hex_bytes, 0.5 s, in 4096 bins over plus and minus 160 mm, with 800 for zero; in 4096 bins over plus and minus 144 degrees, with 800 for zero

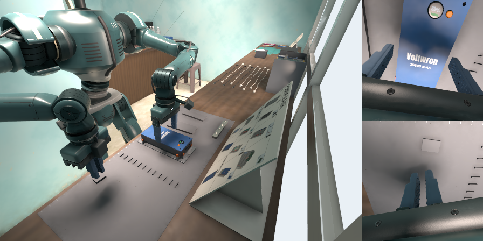R -229 389 331, 0 100 0, 29 0 96, 11. L -49 397 529, 0 100 0, -52 0 -85, 92. Base. Camera 462, 1 54 84, 100 -2 0

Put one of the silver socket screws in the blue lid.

800800800800800800E5EA3A4017A380080176F864800800800
